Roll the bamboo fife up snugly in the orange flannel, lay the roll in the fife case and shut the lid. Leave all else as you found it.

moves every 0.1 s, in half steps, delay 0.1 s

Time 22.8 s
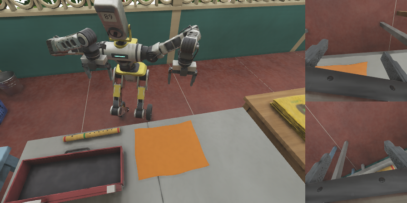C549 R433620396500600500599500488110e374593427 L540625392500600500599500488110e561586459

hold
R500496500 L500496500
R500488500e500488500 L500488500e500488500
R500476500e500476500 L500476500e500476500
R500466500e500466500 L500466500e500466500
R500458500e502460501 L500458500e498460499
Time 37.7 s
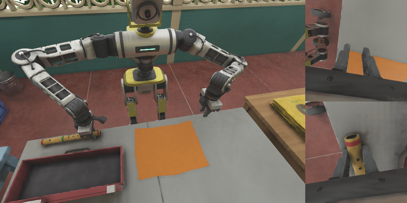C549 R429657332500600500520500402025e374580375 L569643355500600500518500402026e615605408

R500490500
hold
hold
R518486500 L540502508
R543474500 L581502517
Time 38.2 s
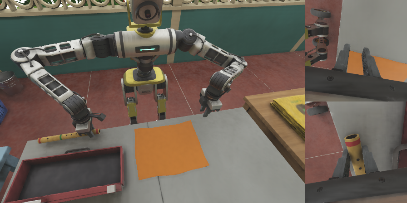C549 R429655332500600500520500402025e375580374 L570643356500600500518500402026e616604411

R572476502e539480446 L596502520
R597488502e553478430 L589500516
R607496502e571484421 L555500510
R611498503e580490423
R611498503e587492430 L500500500
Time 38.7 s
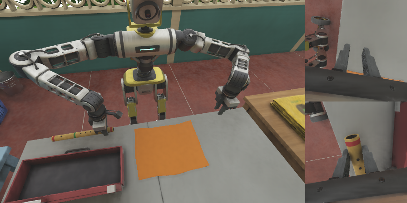C549 R453650333499600500520500402025e391575355 L590643360500600500518500402026e621596424

R609500502e591494438
R608500501500502497500e597498446
R607500502
R607498502
R608498501
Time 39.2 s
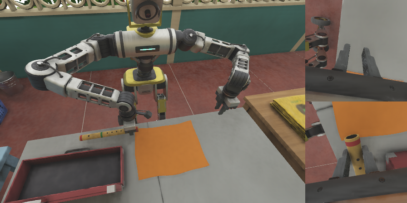C549 R483650333500600501519501402025e417575341 L590643360500600500518500402026e621596424

R608498501
R605500501
R606500499
R606500499
R606498499
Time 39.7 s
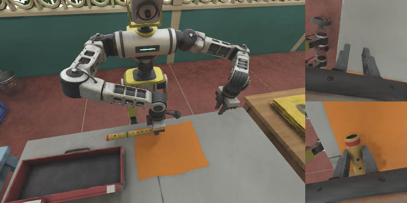C549 R513650334500600501519501402025e446578338 L590643360500600500518500402026e621596424

R606500499
R603504500
R596508499497502500500
R572510499
R545510500
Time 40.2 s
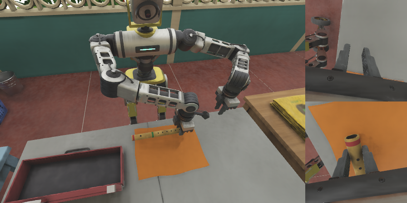C549 R541651334499600501518501402025e473583346 L590643360500600500518500402026e621596424

R520508496 L500500500
hold
hold
hold
hold
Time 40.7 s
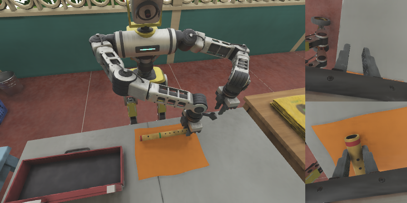C549 R545652334500600500518500402025e476584347 L590643360500600500518500402026e621596424

R500500500
R500508500
R501522498502498501500
R503534497
R503536497500496500500
R501528498498496499515
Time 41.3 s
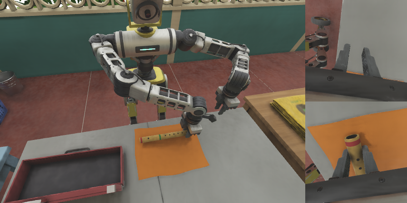C549 R546658333499600500520501402025e477588349 L590643360500600500518500402026e621596424

R500514500500500500514
hold
hold
R497486500
R493464499
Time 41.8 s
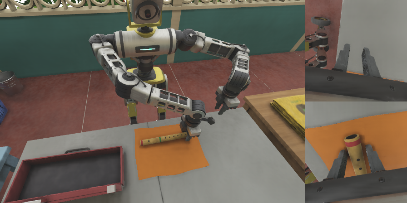C549 R546660333499600500520500402039e477589349 L590643360500600500518500402026e621596424

R472452499 L489502498
R439456506 L467504492
R414468508500500500496e406460461 L440508487500498500500
R399486510e397466466 L417514483
R393500513500500500496e393480474 L404518480
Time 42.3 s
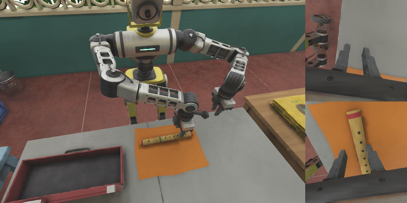C549 R531650334500600499521499402035e458579340 L580645358500600500519500402026e618603416

R390504514e395482483 L398518478
R389504515502500501494 L396518479500498500500e459526419
R391504516 L399516479e457508421
R402504516 L411514481e457508431
R424504511 L431512488e466502447
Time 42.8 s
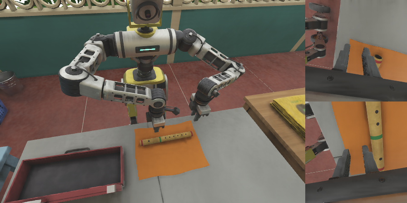C549 R501651338500600499520499402025e430575339 L552649352500600500520500402026e606609394

R454502505 L460508492e481494467
R482500503 L484504497
hold
L500500500
hold
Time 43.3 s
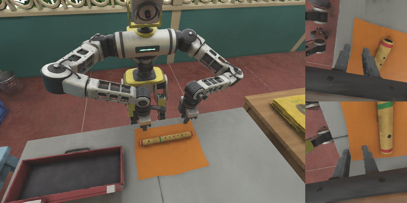C549 R493651340500600500521500402025e424574340 L545651351500600500520500402026e604609390

hold
R496514507498500499500 L500514503496500499500
R494530516494502498500 L500532506493500499500
R495540512 L499540504496502499500
R497542503 L499542502
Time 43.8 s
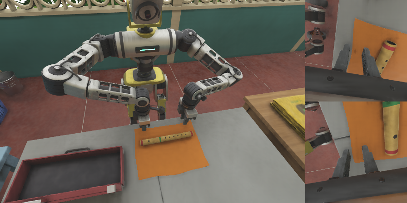C549 R492656342501600497520497402025e424577339 L545657351501600497519497402026e604611392

R498534499 L500534500
R500522500 L500520503
L500508500
R500504500500500500475 L501504498500500500474
R500504497 L501504496
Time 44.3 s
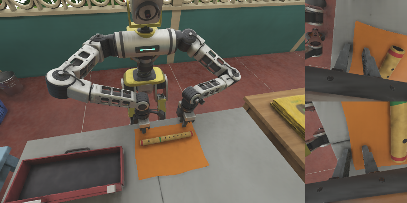C549 R492661342501600497520497402024e424580339 L545661351501600496519496402008e604613393

R501504493 L501506493
R500506494 L502506494
hold
hold
R501496493 L502496494
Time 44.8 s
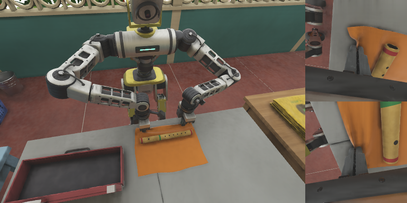C549 R492661341501600497520497402002e424580339 L545661350501600497519497402002e603613393

R502484486 L504484490
R504468477 L505468485
R505456473 L506456481
R508454467 L506454471
R508456460 L509456463
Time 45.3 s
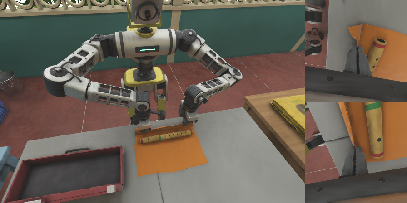C549 R493652334501600497519497402002e424576339 L546652345501600497519497402002e603609389

R511466454 L510466455
R512478450 L510478448
R512500447 L512500444
R512518447 L510518445
R511532454 L510532455
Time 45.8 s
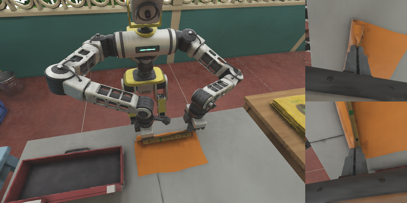C549 R496649320501600498520498402002e428576339 L549649331501600498519498402002e598607383

R507538464 L509536465
R505538476 L505538476
R503534481 L503536481
R502526489 L502528489
R501518493499500502514 L502518494500500500514
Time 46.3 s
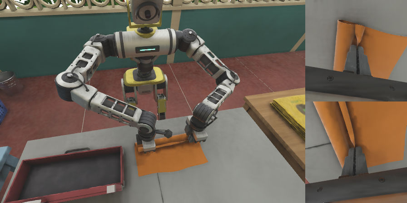C549 R498658313501600497520497402002e432582338 L550659324501600497519497402002e595610382

R500510497500500500509 L501510496500500500509
R500504497
hold
hold
R501498498 L501500498
R502498494500500500505 L502500494500500500505
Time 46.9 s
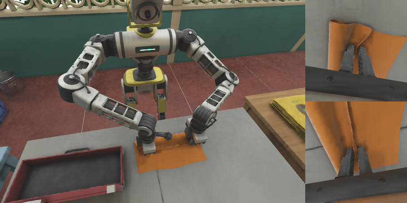C549 R498660313501600497520497402011e433583338 L550660324501600497519497402011e595610381

R504500483 L504498483
R505496473 L506494471
R507480474 L505478473
R506462481 L504460483
R502450489 L502450491
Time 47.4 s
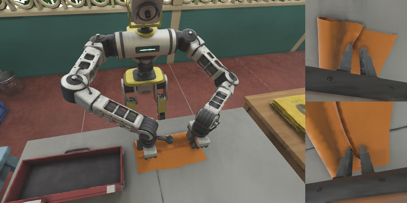C549 R499657307501600497520497402016e435582338 L552656318501600497519497402016e593607378

R500450494 L500452494
R500470497 L500470497
R500490500
hold
hold
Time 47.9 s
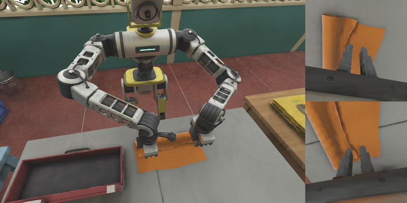C549 R499648306501600497520497402016e435578338 L552648317501600497519497402016e593605377

R503500505498500496506 L499498502495508493504
R509500511497500492519 L496496505491516487513
R516498519498498487500e483494501 L495494509484526478500e507486501
R520498525497498482513 L495492509482536471509
R520498528496498480500 L495492509482540469500
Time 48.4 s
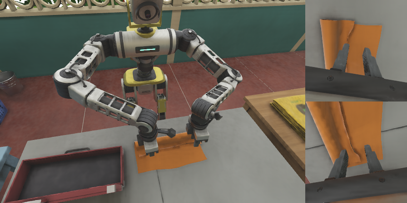C549 R502648310510599495520493402048e431578338 L551647319515598485498485401038e594602377

R522498530497498482513 L492494509482538469507
R522496527497498482500 L492496509479538469500
R522496527497498479513 L489498509479538469508
R522496527497496479500 L489500509481538470500
R520496525497496482506 L489500509482538469507
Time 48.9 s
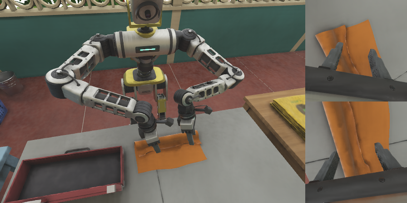C549 R508647318529595492520486403074e424580339 L548646322532585458456474414053e595601377

R519498521499498486500 L491500508482538469500
R513498516498500490500 L488502508481538470507
R506500508500500494500 L487502509481538470500
L487502509479538469507
R500500500 L485502508479538469500
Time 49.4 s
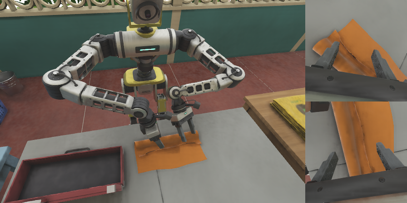C549 R511647321537593491520483403080e422581340 L545646324534564431422479442074e596600378

L484502510482538469507
L484500510482538469500
L484500510481538470504
L487502509484530476500
L491500508489522482500
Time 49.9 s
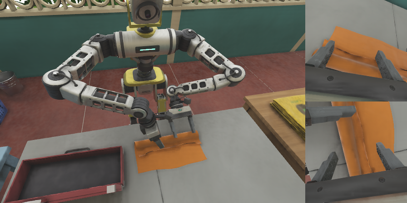C549 R511646322537593492520483403080e422581340 L541647327522542412403497475085e597599379

L495500503
hold
L498500499500500500500
hold
R503502500 L500502500
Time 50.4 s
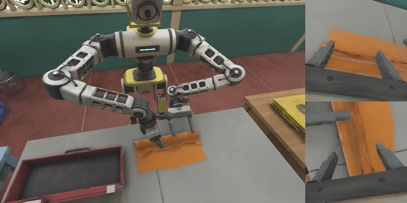C549 R511646321537593491520483403080e422581340 L540647327519539410402500480085e597599379

R510518498 L501514498e495502496
R517534499 L501528496e493508496
R517540502 L498528496
R514538502 L498522499
R510530504 L499516502
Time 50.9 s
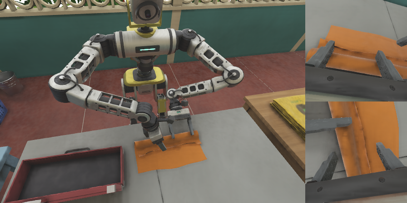C549 R515655322537593492520483403080e426585339 L540652327519539410402500480085e595601378

R506518500 L500512500
R503510497 L502508494
R502504494 L503510487
R502500491 L506512484
R502498491 L505512485
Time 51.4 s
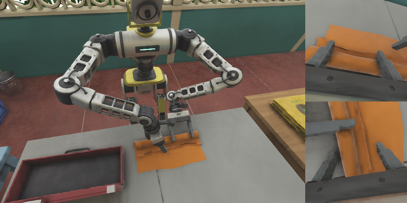C549 R516657321537593492520483403080e428587339 L540654324519538409402500480085e595602378

R501500493 L505512485
R501500493 L503510484
R502500491 L503510484
R502500491 L503510484
R501500490 L503510484
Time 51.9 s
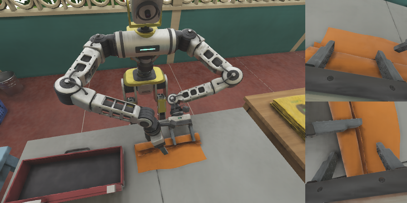C549 R516657318537593491520483403080e428587338 L541654319519538410402500480085e595601378

R502500491 L505510485
R502500491 L505510485
R502500491 L505510485
R502500491 L503510484
R504500490 L503510484
